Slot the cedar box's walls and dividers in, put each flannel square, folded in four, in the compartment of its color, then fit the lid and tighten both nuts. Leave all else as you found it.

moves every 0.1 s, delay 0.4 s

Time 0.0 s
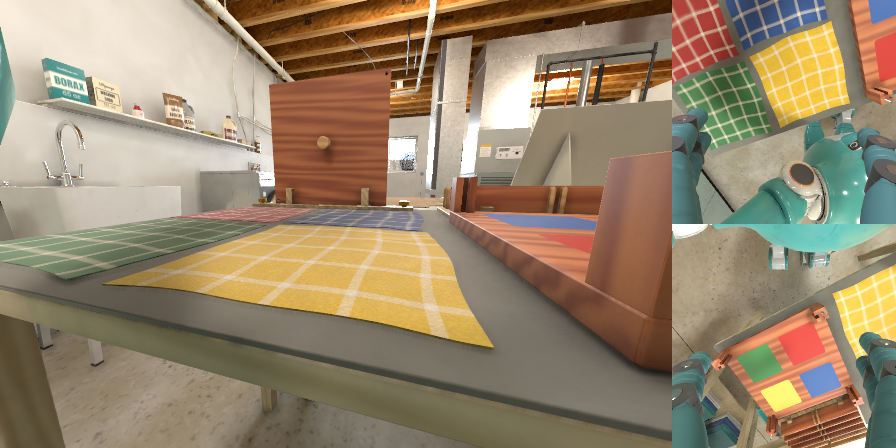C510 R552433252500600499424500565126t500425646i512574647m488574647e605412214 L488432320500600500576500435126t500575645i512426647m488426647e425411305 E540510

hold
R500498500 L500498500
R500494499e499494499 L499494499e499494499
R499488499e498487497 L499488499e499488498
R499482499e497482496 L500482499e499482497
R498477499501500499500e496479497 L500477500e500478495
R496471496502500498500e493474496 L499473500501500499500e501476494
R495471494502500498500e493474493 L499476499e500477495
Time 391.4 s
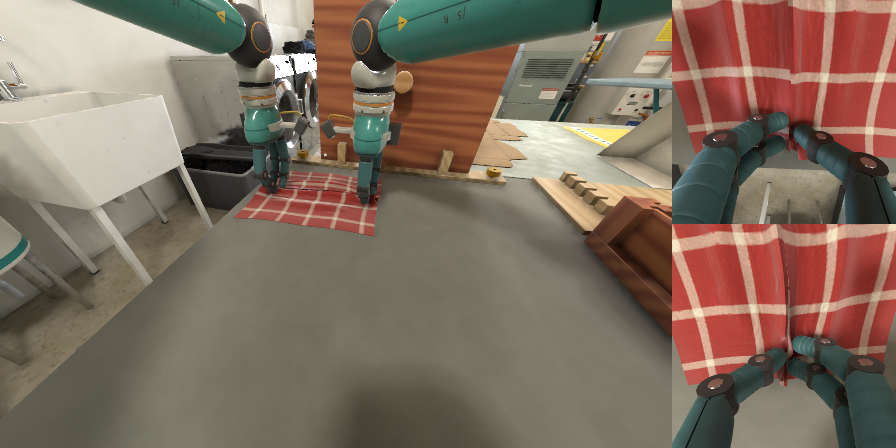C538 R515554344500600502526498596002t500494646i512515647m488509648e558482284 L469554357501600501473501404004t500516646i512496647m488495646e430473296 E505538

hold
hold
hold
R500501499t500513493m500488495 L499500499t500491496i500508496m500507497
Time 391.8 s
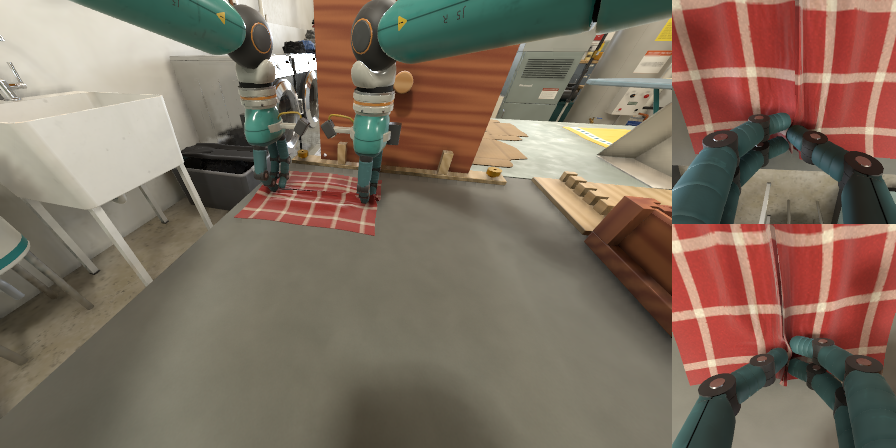C538 R515554344500600502526498596000t500495646i512512646m488509647e558482284 L469554357501600501473501404000t500512644i512498646m488498645e430473296 E505538

R500499499i500492497m500487495 L499498499t500490496i500509496m500508497
R501496500499501500500t500513493 L499495499
R501494500 L499493499
R500493500 L499492500t500490495
R500493499 L500493500499500501500m500508496
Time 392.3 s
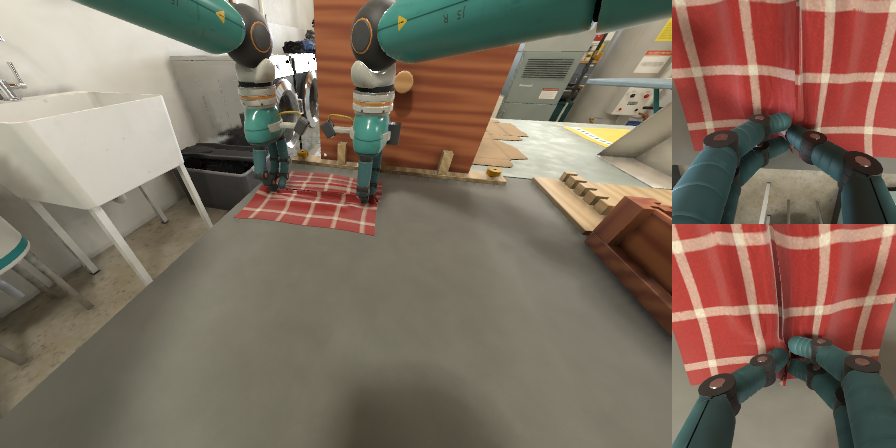C538 R515554344500600502526498596000t500495645i512512646m488509647e558481284 L469554357500600501473501404000t500511644i512499646m488498645e430472296 E505538

R501493500499500501500 L500493500
R501493500 L500493499
R500493499 L500493499
R499493499 L500494499499500500500t500490496
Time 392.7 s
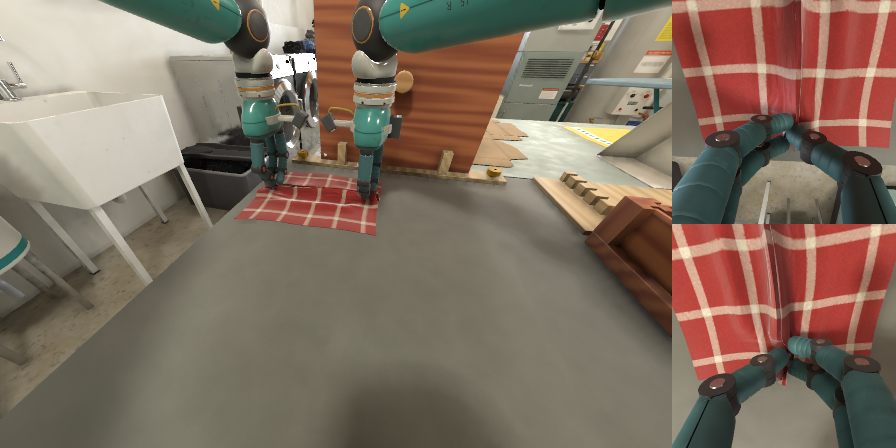C538 R515550344500600501527499596000t500495645i512511646m488509647e559480284 L469550357500600501473501404000t500511644i512500645m488498646e429470297 E505538

R499494499499500500500 L500494500
R499495499 L501494500
R499496500 L501496499
R500497500 L500497499
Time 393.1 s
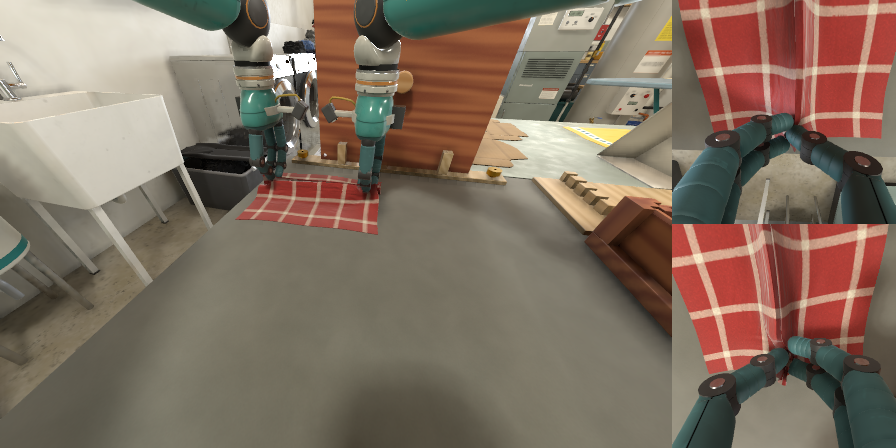C538 R515547344499600501527500596000t500495645i512511646m488509647e560478285 L469547357499600500473500404000t500511644i512500645m488498646e429468297 E505538

hold
hold
hold
hold
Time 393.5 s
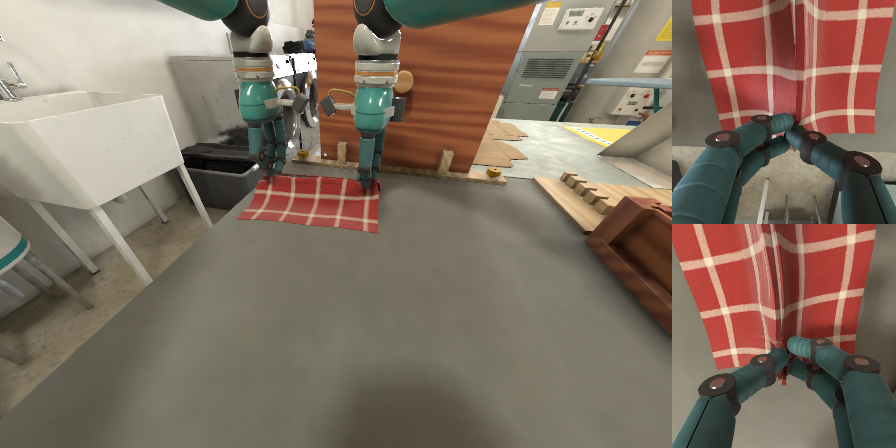C538 R515545344499600500527500596000t500495645i512511646m488509647e560477285 L469544356499600500473500404000t500511644i512500645m488498646e428467297 E505538

hold
L500502499
hold
L499501500
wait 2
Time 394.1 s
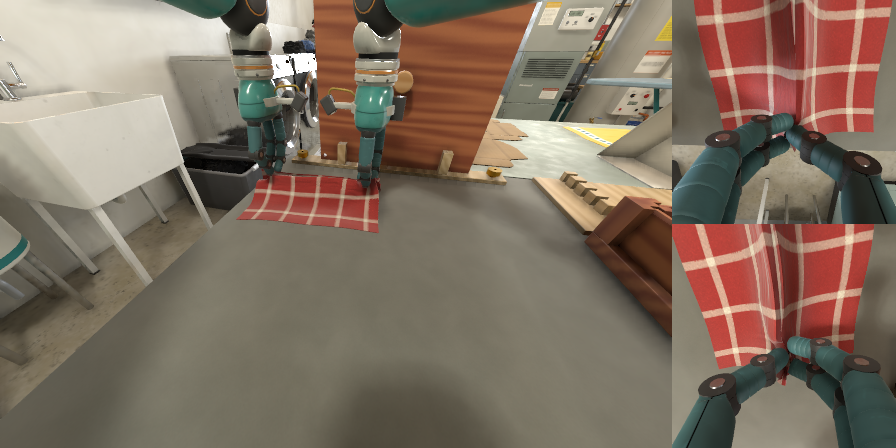C538 R515545344499600500527500596000t500495645i512511646m488509647e560477285 L469544356499600500473499404000t500511644i512500645m488498646e428467297 E505538

hold
R501496499 L500495500
R501490499 L500489499
R501484499 L500483499
R500481498 L500480499
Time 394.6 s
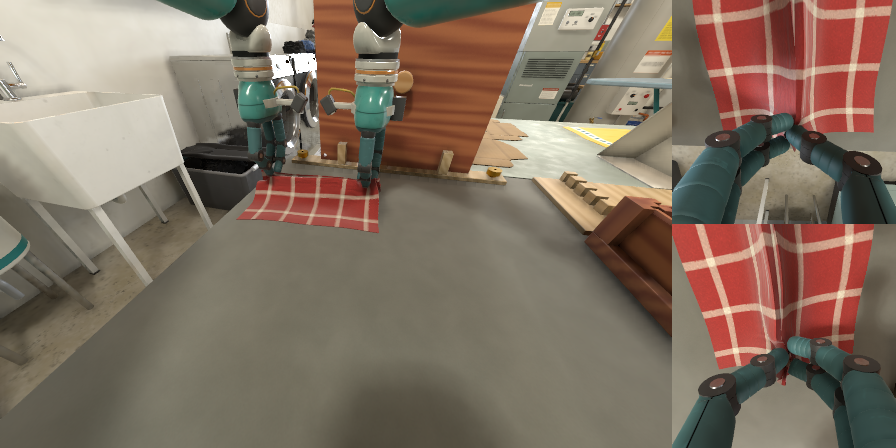C538 R515545344499600500527500596000t500495645i512511646m488509647e560477285 L469545356499600500473499404000t500511644i512500645m488498646e428467297 E505538

R501480498 L501478498
R502480498 L502480496
R504480497 L504481495
R506479495 L506481495
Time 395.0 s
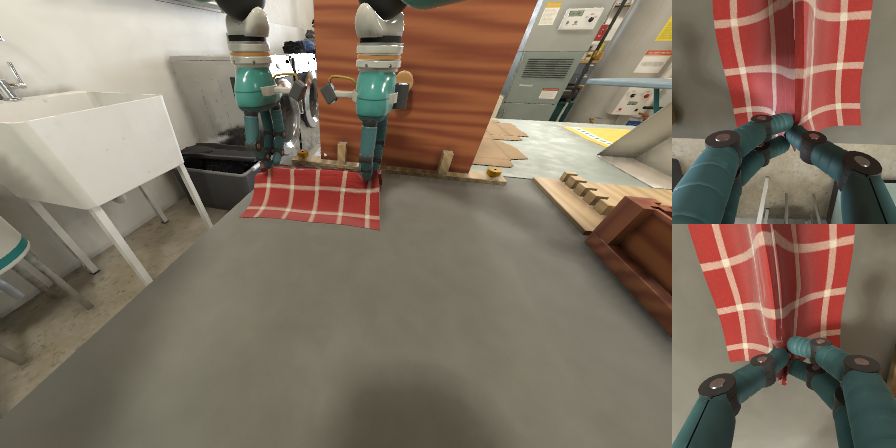C538 R515538343499600500527500596000t500495645i512511646m488509647e562474285 L469538356499600500473500404000t500511644i512500645m488498646e427463297 E505538

R508481493 L508482494
R510484493499499500500 L510484493499499500500
R513487492 L513487492
R515489492500499500500 L516489492500499500500
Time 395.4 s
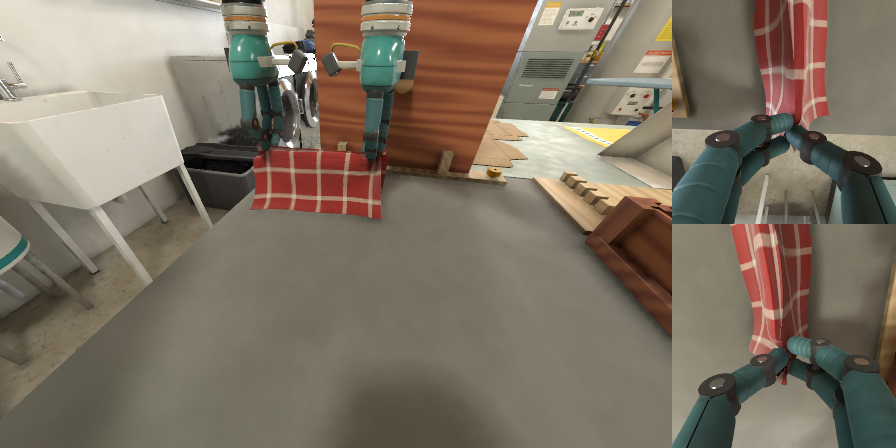C538 R517529342499600500527500596000t500495645i512511646m488509647e566469285 L471529354499600500473500404000t500511644i512500645m488498646e425458296 E505538

R517492491 L517491491
R518494491 L517494489
R519496491 L518497489
R519498491 L518499490
